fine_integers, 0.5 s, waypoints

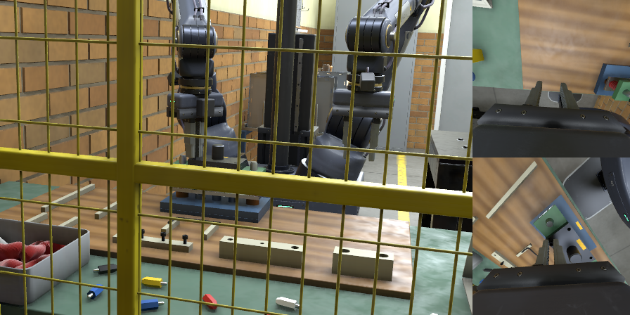R 413 -97 139, 0 0 -100, -83 56 0, 9. L 414 239 165, 0 0 -100, 0 -100 0, 37. Base. Camera 1566 296 376, -95 -25 -20, -26 96 4
41347,-9683,13949,14699,-27742,-16,856,41417,23932,16473,-31410,-47,-42,3651,0,0,0

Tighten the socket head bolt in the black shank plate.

41339,-9674,13899,14393,-27933,-10,2356,41420,23937,16471,-31412,-47,-42,3651,12,2,3
